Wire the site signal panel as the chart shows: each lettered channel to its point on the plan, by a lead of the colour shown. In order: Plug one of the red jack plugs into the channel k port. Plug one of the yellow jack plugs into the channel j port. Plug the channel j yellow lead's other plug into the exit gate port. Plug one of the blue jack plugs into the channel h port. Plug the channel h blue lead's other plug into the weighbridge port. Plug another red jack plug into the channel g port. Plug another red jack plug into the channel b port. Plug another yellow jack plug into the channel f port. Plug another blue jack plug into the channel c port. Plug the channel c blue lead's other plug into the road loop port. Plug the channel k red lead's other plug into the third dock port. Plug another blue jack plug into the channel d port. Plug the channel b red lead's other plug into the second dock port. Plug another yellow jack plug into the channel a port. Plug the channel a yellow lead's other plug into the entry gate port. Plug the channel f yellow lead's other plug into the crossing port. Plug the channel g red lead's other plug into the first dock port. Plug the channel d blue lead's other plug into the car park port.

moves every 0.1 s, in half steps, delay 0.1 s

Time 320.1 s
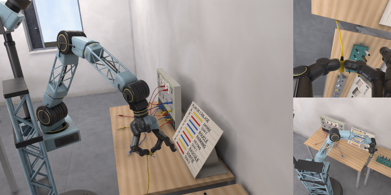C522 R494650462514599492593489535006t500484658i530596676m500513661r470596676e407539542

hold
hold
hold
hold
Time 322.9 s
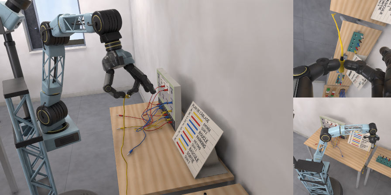C522 R476578457517597485592490539006t500484658i530596676m500513661r470596676e385527550

R501384504497496500500
R501390504497496500500
R498404514497492500500
R498418532499490498500
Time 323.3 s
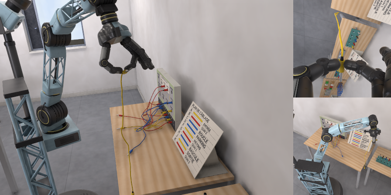C522 R476555458519597483590490542006t500484658i530596676m500513661r470596676e387529548

R497444564499484498500
R494470589499476498500
R487490610497472500500
R486498615499472498500
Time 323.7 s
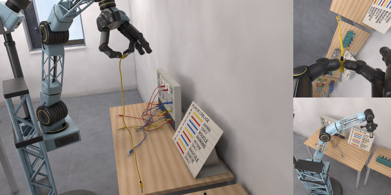C522 R475545472522596485583490554006t500484658i530596676m500513661r470596676e383527552

R486500615499472498500
R488496614500470500500
R487496617500470500500
R490500617502470499500
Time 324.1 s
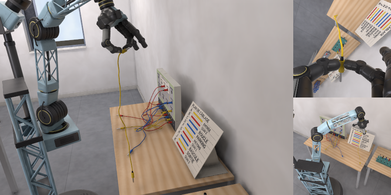C522 R473545496525596488571490570006t500484658i530596676m500513661r470596676e367521563

R490500617502470499500
R489498615500470500500
R490500614500470500500
R491504611502468499500
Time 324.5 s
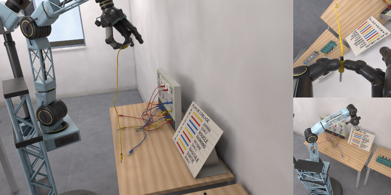C522 R471545520528596493554490583006t500484658i530596676m500513661r470596676e355520570

R491506611503466500500
R490506610503466500500
R491504609501466502500
R490500610501466502500
